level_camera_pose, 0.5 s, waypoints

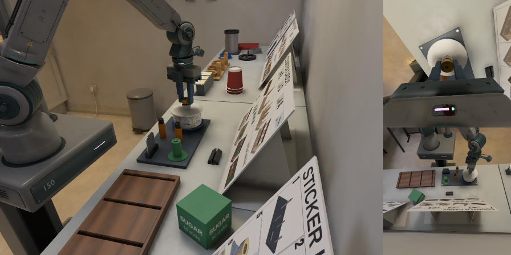R -43 358 860, 0 100 1, 81 1 -59, 30. Camera 1235, -3 48 88, 100 6 0
R489590465500600501581501441030

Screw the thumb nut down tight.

R489590465500600501581501441045
